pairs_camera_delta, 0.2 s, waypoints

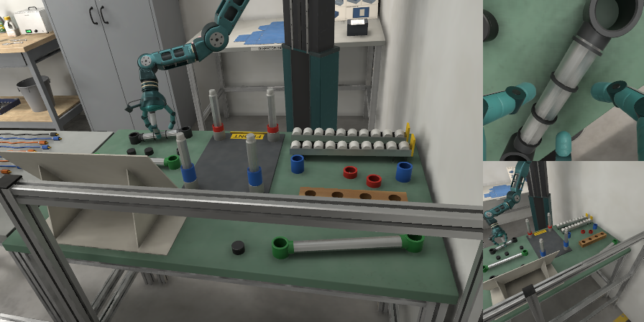R -310 -120 1410, 12 83 54, -3 -54 84, 66, tips 0 -41 152, 36 21 153, -36 21 153. Base. Camera 664, -11 -83 -54

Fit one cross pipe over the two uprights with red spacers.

position x=+1 y=+8 z=+5 rotation rx=-0.1 ry=-0.1 rz=+0.2 thumb thumb_x=+0 thumb_y=+0 thumb_z=+1 index index_x=+0 index_y=+0 index_z=+0 middle middle_x=+0 middle_y=+0 middle_z=+0 | base forward=+0 left=+0 turn_left=+0.0
